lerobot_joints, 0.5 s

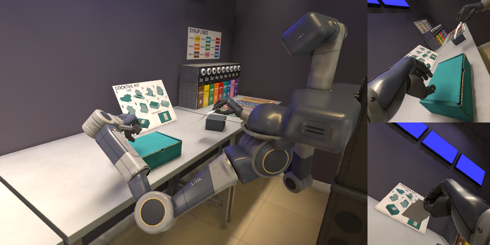R joints 73 13 -52 122 67 -34 -40, 520 -241 1069, 90 23 -37, 36 9 93, 0, tips 15 42 123, 22 52 125, 5 53 125, -12 52 121, -28 49 109. L joints 51 64 -44 72 -75 78 126, 579 231 1034, 26 -49 -83, -40 73 -55, 20, tips 15 -30 124, 21 -65 125, 4 -66 125, -12 -65 121, -28 -67 109. Torso joints 511. Base. Camera -102 743 1368, 61 -73 -31, -75 -66 4
{"right_j1.pos": 73.4, "right_j2.pos": 12.8, "right_j3.pos": -52.0, "right_j4.pos": 122.2, "right_j5.pos": 66.8, "right_j6.pos": -34.5, "right_j7.pos": -40.3, "right_grip.pos": 0, "right_thumb_x.pos": 15.4, "right_thumb_y.pos": 42.2, "right_thumb_z.pos": 123.2, "right_index_x.pos": 22.1, "right_index_y.pos": 51.9, "right_index_z.pos": 125.4, "right_middle_x.pos": 4.6, "right_middle_y.pos": 53.3, "right_middle_z.pos": 124.9, "right_ring_x.pos": -12.2, "right_ring_y.pos": 51.8, "right_ring_z.pos": 121.2, "right_little_x.pos": -27.6, "right_little_y.pos": 49.4, "right_little_z.pos": 109.4, "left_j1.pos": 51.3, "left_j2.pos": 64.3, "left_j3.pos": -44.0, "left_j4.pos": 72.1, "left_j5.pos": -74.6, "left_j6.pos": 78.4, "left_j7.pos": 126.5, "left_grip.pos": 21, "left_thumb_x.pos": 15.3, "left_thumb_y.pos": -30.1, "left_thumb_z.pos": 124.1, "left_index_x.pos": 21.0, "left_index_y.pos": -65.2, "left_index_z.pos": 125.2, "left_middle_x.pos": 3.6, "left_middle_y.pos": -65.8, "left_middle_z.pos": 125.3, "left_ring_x.pos": -12.2, "left_ring_y.pos": -65.0, "left_ring_z.pos": 121.5, "left_little_x.pos": -27.5, "left_little_y.pos": -67.1, "left_little_z.pos": 109.0, "t1.pos": 511.0, "forward.pos": 0.0, "left.pos": 0.0, "turn_left.pos": 0.0}

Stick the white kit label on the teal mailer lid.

{"right_j1.pos": 49.3, "right_j2.pos": 7.0, "right_j3.pos": -52.1, "right_j4.pos": 127.8, "right_j5.pos": 16.1, "right_j6.pos": -28.2, "right_j7.pos": -6.7, "right_grip.pos": 0, "right_thumb_x.pos": 17.1, "right_thumb_y.pos": 54.4, "right_thumb_z.pos": 118.2, "right_index_x.pos": 20.4, "right_index_y.pos": 43.1, "right_index_z.pos": 121.8, "right_middle_x.pos": 4.0, "right_middle_y.pos": 49.8, "right_middle_z.pos": 123.3, "right_ring_x.pos": -11.8, "right_ring_y.pos": 52.0, "right_ring_z.pos": 120.4, "right_little_x.pos": -27.5, "right_little_y.pos": 49.3, "right_little_z.pos": 109.4, "left_j1.pos": 47.9, "left_j2.pos": 66.1, "left_j3.pos": -44.7, "left_j4.pos": 67.8, "left_j5.pos": -75.7, "left_j6.pos": 76.1, "left_j7.pos": 125.6, "left_grip.pos": 13, "left_thumb_x.pos": 15.3, "left_thumb_y.pos": -34.1, "left_thumb_z.pos": 123.5, "left_index_x.pos": 21.0, "left_index_y.pos": -62.2, "left_index_z.pos": 125.2, "left_middle_x.pos": 4.2, "left_middle_y.pos": -62.4, "left_middle_z.pos": 124.8, "left_ring_x.pos": -12.1, "left_ring_y.pos": -62.4, "left_ring_z.pos": 121.5, "left_little_x.pos": -27.5, "left_little_y.pos": -64.3, "left_little_z.pos": 109.0, "t1.pos": 511.0, "forward.pos": 0.0, "left.pos": 0.0, "turn_left.pos": 0.0}
